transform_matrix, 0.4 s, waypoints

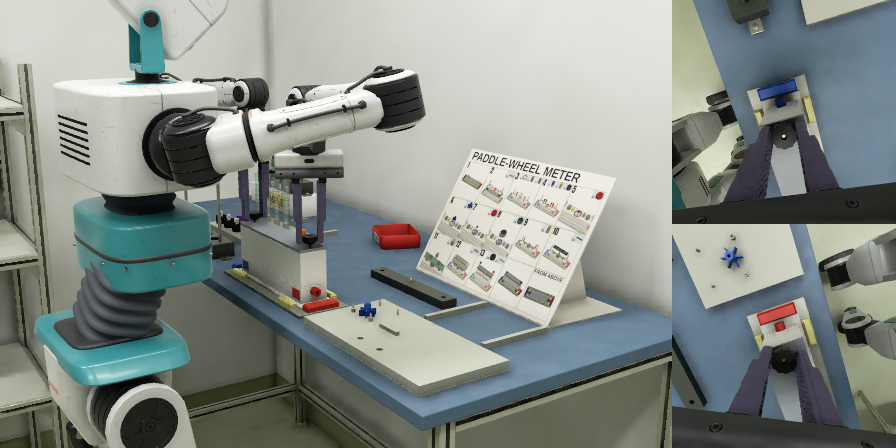R 348 -78 144, 0 0 -100, -87 49 0, 29. L 358 166 144, 0 0 -100, 99 -17 0, 29. Base. Camera -457 -1385 550, 54 81 -24, 83 -55 -1
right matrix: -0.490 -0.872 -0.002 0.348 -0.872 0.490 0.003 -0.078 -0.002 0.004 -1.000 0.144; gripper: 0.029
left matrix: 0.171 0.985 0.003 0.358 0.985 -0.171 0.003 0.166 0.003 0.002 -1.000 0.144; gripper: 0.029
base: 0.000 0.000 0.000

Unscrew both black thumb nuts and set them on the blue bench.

right matrix: -0.491 -0.871 -0.002 0.349 -0.871 0.491 0.003 -0.078 -0.002 0.003 -1.000 0.157; gripper: 0.023
left matrix: 0.174 0.985 0.003 0.359 0.985 -0.174 0.003 0.167 0.004 0.002 -1.000 0.157; gripper: 0.023
